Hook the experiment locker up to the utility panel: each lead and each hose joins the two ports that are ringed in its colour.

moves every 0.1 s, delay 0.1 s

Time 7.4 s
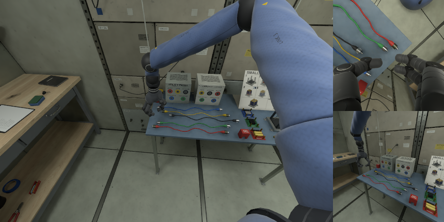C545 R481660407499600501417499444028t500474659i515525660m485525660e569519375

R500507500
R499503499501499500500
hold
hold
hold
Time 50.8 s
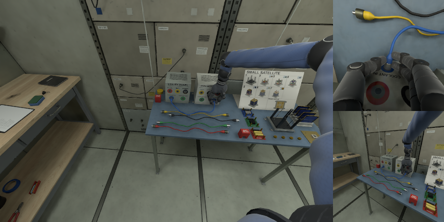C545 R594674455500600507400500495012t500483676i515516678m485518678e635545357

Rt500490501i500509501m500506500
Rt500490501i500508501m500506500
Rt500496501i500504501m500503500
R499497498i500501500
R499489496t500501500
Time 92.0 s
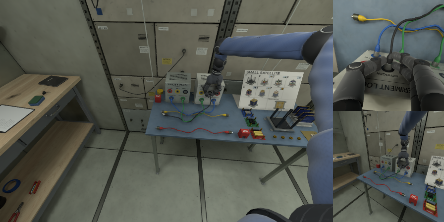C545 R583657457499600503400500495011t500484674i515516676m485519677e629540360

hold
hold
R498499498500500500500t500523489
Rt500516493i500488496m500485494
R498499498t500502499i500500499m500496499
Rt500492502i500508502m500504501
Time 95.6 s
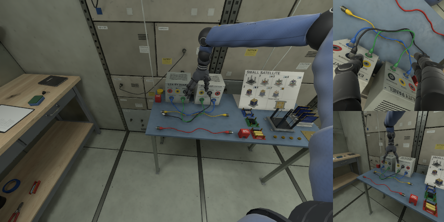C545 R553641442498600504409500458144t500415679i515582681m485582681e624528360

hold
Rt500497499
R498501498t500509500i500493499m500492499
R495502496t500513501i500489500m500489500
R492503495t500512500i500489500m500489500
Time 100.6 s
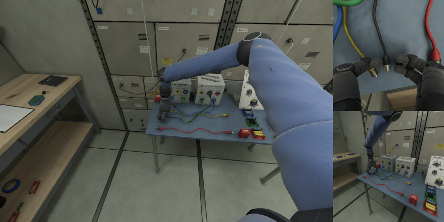C545 R496687424497600503458501409028t500474658i515524660m485525660e583549378

hold
R500502500
R500505501
R500505501
R500504500
R500504500e499499500
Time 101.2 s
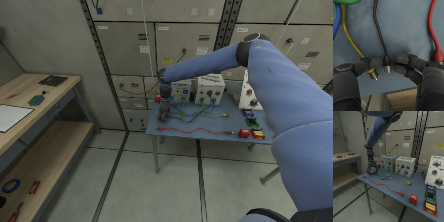C545 R496688424497600503458501409028t500474658i515524660m485525660e582550378

R499500499e504499499
Re504501500
hold
hold
hold
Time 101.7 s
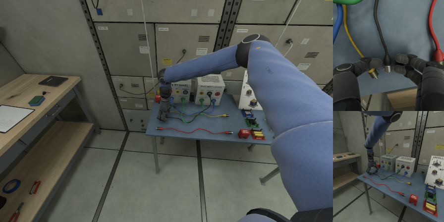C545 R496689425497600503458501409028t500474658i515524660m485525660e582551378

hold
hold
hold
R500501500
R500502500
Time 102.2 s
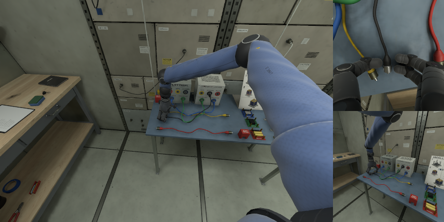C545 R496689425497600503458501409028t500474658i515524660m485525660e582551378

R499503500t500500501
R499503500
R499500499
hold
hold
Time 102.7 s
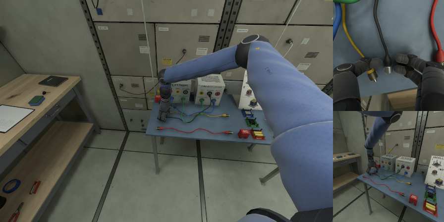C545 R496689425497600503458501409028t500474659i515524660m485525660e582551378

hold
hold
Rt500500499
R500500499
R500495498
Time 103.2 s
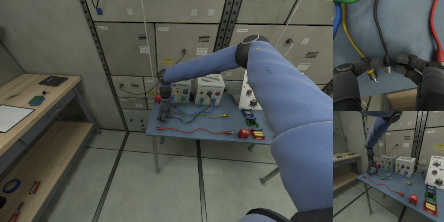C545 R496689425497600503458501409028t500474659i515524660m485525660e582551378

R499490498
R499488499
R499488499
R499492499
hold
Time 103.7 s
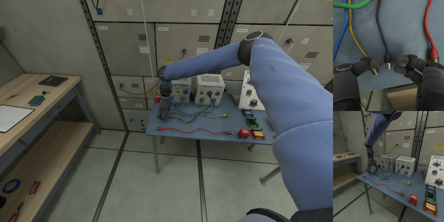C545 R496684425497600503458501409028t500474658i515524660m485525660e584549378

hold
R499503497500494500500
R500505496500489500500
R500508497500492500500
R500510497500497499500
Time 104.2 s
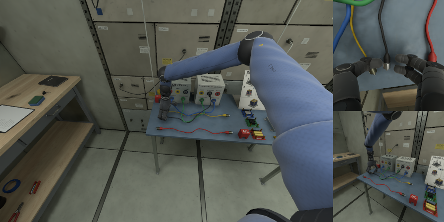C545 R496685424497600502467501406028t500474658i515524660m485525660e584548378

R498508492
R496503488500500500500
R496500485
R497500486
R497500490
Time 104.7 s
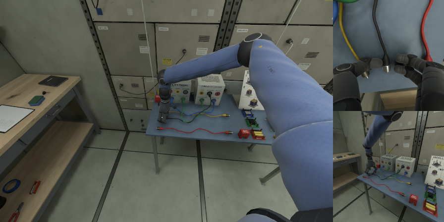C545 R495688419497600502468501405028t500474658i515524660m485525660e584550378

hold
hold
hold
hold
R500501500
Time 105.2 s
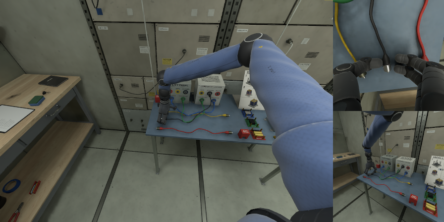C545 R495688417497600502468501405028t500474658i515524660m485525660e584550378

R500503501e499497500
R500505501e500499500
R499504501
R500504500
R499503500
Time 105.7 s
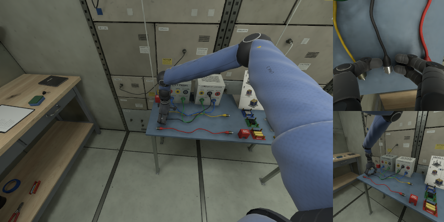C545 R495690418497600502468501405028t500474658i515524660m485525660e583550378

R499504499
R499500499
Ri500501501
hold
hold
hold
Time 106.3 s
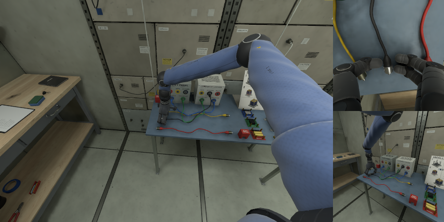C545 R495690418497600502468501405028t500474658i515524660m485524660e583551378

hold
R500500499
R500500500
R501500500
R502500501i500500501
R502500500
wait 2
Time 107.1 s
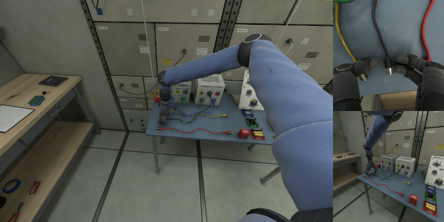C545 R496690419497600502468501405028t500474658i515524660m485524660e584550378

hold
R499501499t500508500i500491500m500492500
Rt500501500i500499500m500499500
R500502500t500504498i500497498m500497498
Rt500506496i500496497m500495496
R499501499t500509496i500493497m500492497
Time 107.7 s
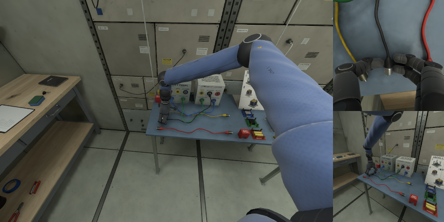C545 R496690419497600502468501405020t500478657i515520659m485521659e584551378

hold
Rt500507498i500495499m500492498
Ri500495499
R499501499t500508497i500494498m500492497
R499502499m500491497
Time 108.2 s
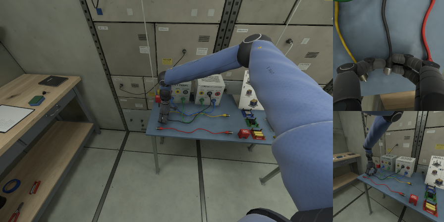C545 R496690419497600502468501405013t500482656i515516658m485519659e584551378

Rt500508497i500494498
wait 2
R501496499
R502488501500501500500
R507479504500507500500t500509496i500493497m500490496
R512474507500514500500
R517474510500517500500
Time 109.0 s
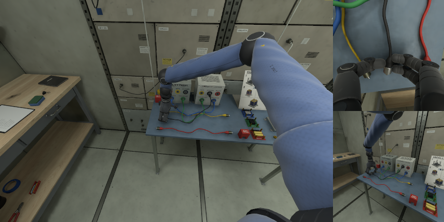C545 R498685420497600502464501407012t500482657i515515659m485519660e586548377

R519477513500518500500
R522480514500518500500e519489494
R522481515500517500500
R523483516500517499500
R523484516500518499500
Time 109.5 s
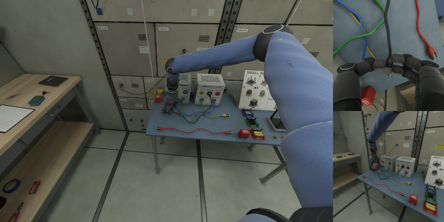C545 R508673427497600503436501423012t500482657i515515659m485519660e596543375

R523485517500518500500
R525487517500517500500
R524488518500517500500
R524488518500518500500
R524489519500518500500e508498497
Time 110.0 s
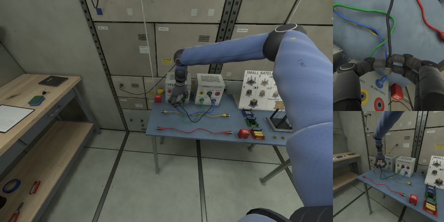C545 R522666437498600503414500449012t500482657i515515659m485519660e603542372

R523491520500517499500e505498498
R521493520500517499500e503501499
R519495519501518500500e504504499
R513498516501518500500e501504500
R508499512501516499500
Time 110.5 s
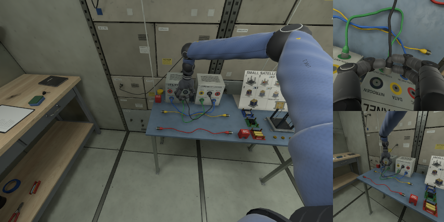C545 R534661449499600503402500480012t500482657i515515659m485519660e606542371

R502500506500510499500
hold
R499500499
hold
R499500500
R498501505
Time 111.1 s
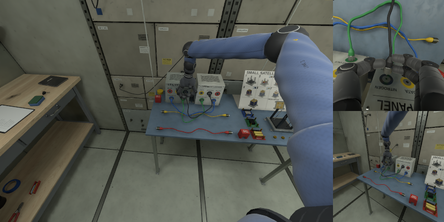C545 R536661452500600503400500495012t500482657i515515659m485519660e604543372

R498502510
R498502510
R499502506
R500501503
R500501503501500500500
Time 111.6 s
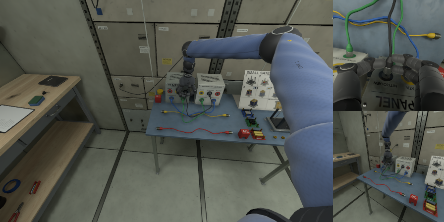C545 R535662457500600503400500495012t500482657i515515659m485519660e601544373

R500500503
R499500503
hold
R499500502
hold
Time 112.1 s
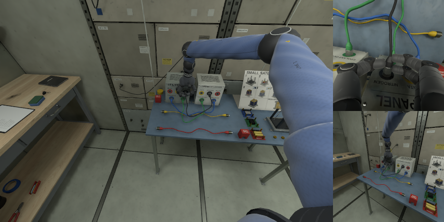C545 R536662458500600504400500495012t500482657i515515659m485518660e600545374

hold
R499499500
Rt500512494i500491496m500488495
R499500502t500516492i500488494m500485493
R499500504t500516491
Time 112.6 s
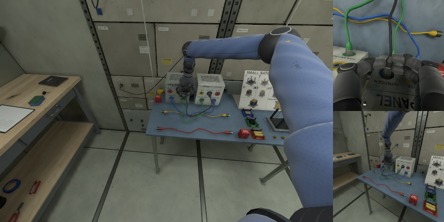C545 R536662459500600504400500495012t500482657i515515659m485518660e600545374

R499499506t500516491i500487493m500484492
R500499507
R500499508
R500499509
hold
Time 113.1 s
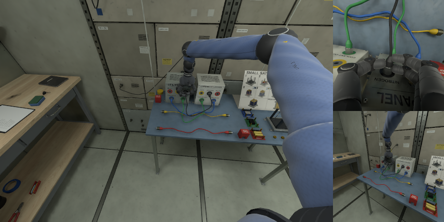C545 R536662461500600504400500495011t500483657i515515659m485518660e599545375

R499500505
R499500504
R499500502
R499500500
R499500498
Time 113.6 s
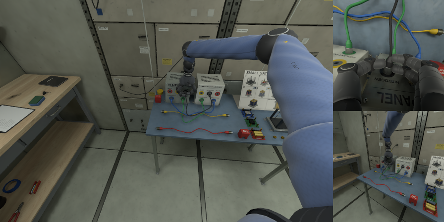C545 R536662461500600504400500495011t500483657i515515659m485518660e599545375

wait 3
Rt500515492i500489494m500485493
R498499499t500507496i500495497m500492496
Rt500497500i500505500m500501499
Rt500492502i500509501m500506500
Rt500491502i500510501m500507500
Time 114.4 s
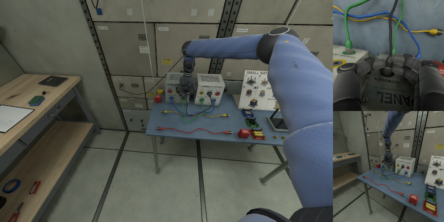C545 R536662460500600504400500495014t500481657i515516659m485519660e599545374

Rt500492502i500506501
Rt500498500m500502500
R500498498
R500490496m500499500
R497484493500498500500
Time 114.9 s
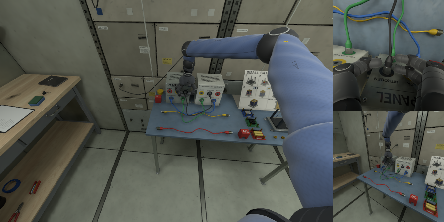C545 R536662460500600504400500495029t500473659i515525660m485525660e599545374

R492484488500491500500
R487488485500485500500e502487498
R482493484500483500500
R478499485499482500500
R478504487499482499500
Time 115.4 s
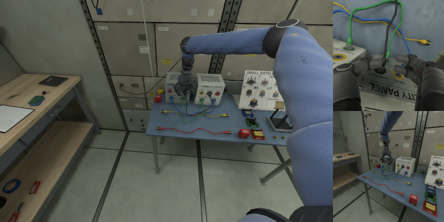C545 R531655454499600504403500477028t500474659i515525660m485524660e601538373

R477506488500482500500
R477508488500482500500
R478508488500482500500
R477509489500482500500
R478510489500482500500e489499503
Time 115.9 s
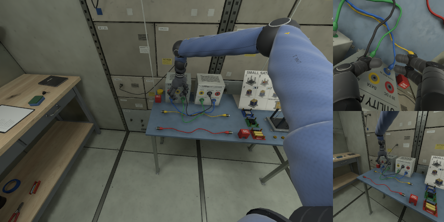C545 R519658447499600503416501445028t500474659i515525660m485524660e595538374

R479512490500483500500e488498503
R479513491500483500500e489502503
R479514490500482500500e487506504
R480515491500482500500e488503503
R481516491500482500500e488504503
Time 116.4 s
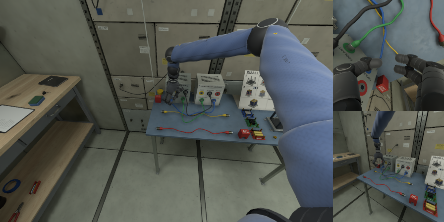C545 R508665443498600503439501421028t500474659i515525660m485524660e588539376

R481517492500482500500
R483518493500482500500
R484520493500482500500
R487522494500482500500
R489521495500483500500
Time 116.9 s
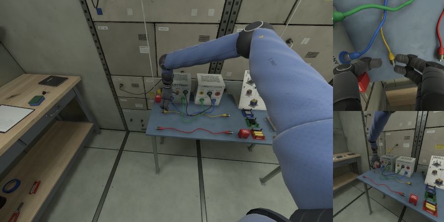C545 R499675439498600502469501405028t500474659i515525660m485524660e579542378

R494518497501483500500
R497513498501484500500
R498506499
R499502499500498500500
hold
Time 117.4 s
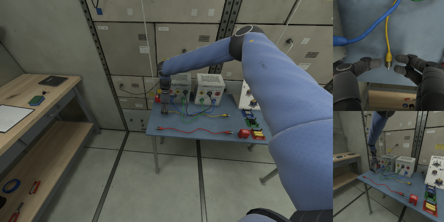C545 R496683438498600501496501400028t500474659i515525660m485524660e574544379

hold
R500506499500498500500
R500512499500497500500e500504500
R500515499e497507501
R499512500e499507501
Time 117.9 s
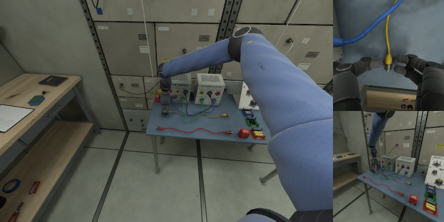C545 R496686438497600501499501400028t500474659i515525660m485524660e574545379

R500509500
R500507498
R500503499
hold
hold
hold
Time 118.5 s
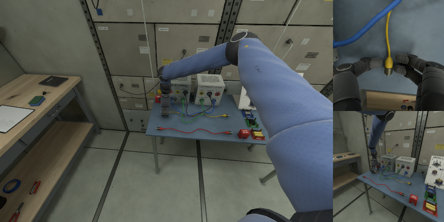C545 R496691438497600501499501400029t500474659i515525660m485524660e573549380

Rt500508500i500492500m500492500
R499501499t500501499i500499500m500499500
R499502499t500504498i500497499m500497499
Rt500507496i500494497m500494497
R499502499t500511495i500492497m500491496
Rm500493497
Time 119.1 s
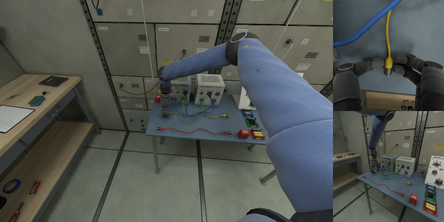C545 R496691438497600501499501400018t500480657i515520659m485520659e573549380

Ri500495499m500493498
Rt500507498
Ri500495499m500492498
Rt500508497i500494498m500491497
R500500499
R500495499
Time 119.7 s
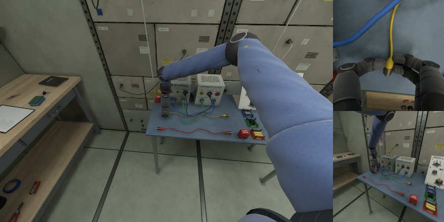C545 R496691438497600501499501400012t500483657i515516658m485519659e573550380

R500488499501501500500
R500482499502508500500
R501480499502515499500
R501480499502517499500
R502481500502518499500
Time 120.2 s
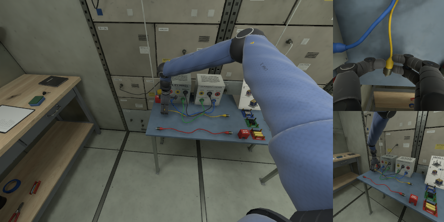C545 R497684438498600504484503401012t500483657i515516658m485519659e576546379

R504481501503518499500
R505482501502518499500e507492498
R506481502502518499500e506491498
R507482501502518498500e506492498
R508482502502518498500e506492498
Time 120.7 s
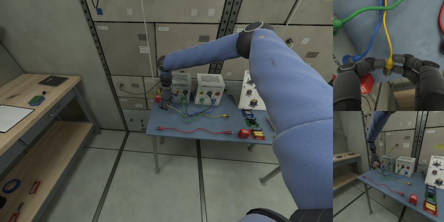C545 R500673439501600508452508413012t500483657i515516658m485519659e580542378

R509484503502518498500
R511485504502518498500
R513486505502518497500
R514488505501519497500
R513489505501519498500
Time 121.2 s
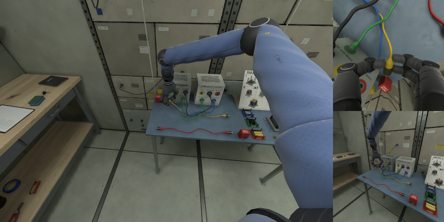C545 R506664442508599510426513434012t500483657i515516659m485519659e582538377

R514491506501518497500e501497499
R516493508501518497500e494491500
R515495509501518497500e490487500
R515495509501518497500e492492500
R514498510501518497500e493501501
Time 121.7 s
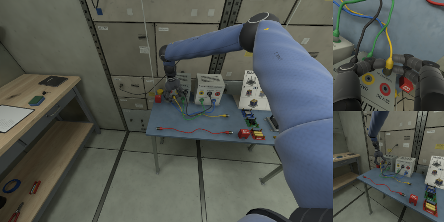C545 R515661446515599508408517463012t500483657i515516659m485519659e580535377

R514500512500518497500e487501502
R510502512500518497500e480500503
R505502510500516497500e480503503
R501501505500510498500e488504502
hold
